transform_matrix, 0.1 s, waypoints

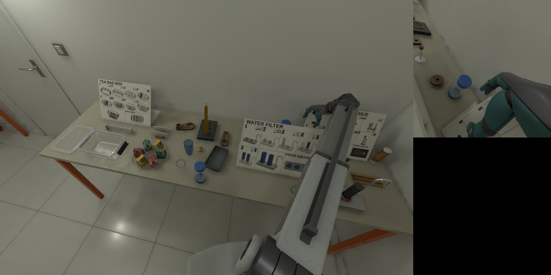R 756 -460 238, -1 0 -100, 98 18 -1, 72, tips 15 4 122, 24 91 123, 7 91 123, -9 31 78, -19 32 70. Base. Head -2 48. Camera 33 166 914, 67 -2 -74, -4 -100 0
matrix: -0.184 0.983 -0.007 0.756 0.983 0.184 0.005 -0.460 0.006 -0.006 -1.000 0.238; gripper: 0.072; thumb: 0.015 0.004 0.122; index: 0.024 0.091 0.123; middle: 0.007 0.091 0.123; ring: -0.009 0.031 0.078; little: -0.019 0.032 0.070
base: 0.000 0.000 0.000
head: -0.035 0.836

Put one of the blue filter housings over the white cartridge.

matrix: -0.169 0.986 0.001 0.805 0.986 0.169 0.003 -0.406 0.003 0.002 -1.000 0.220; gripper: 0.085; thumb: 0.015 -0.003 0.122; index: 0.024 0.097 0.122; middle: 0.007 0.097 0.123; little: -0.018 0.033 0.071
base: -0.001 0.000 0.000
head: -0.040 0.838
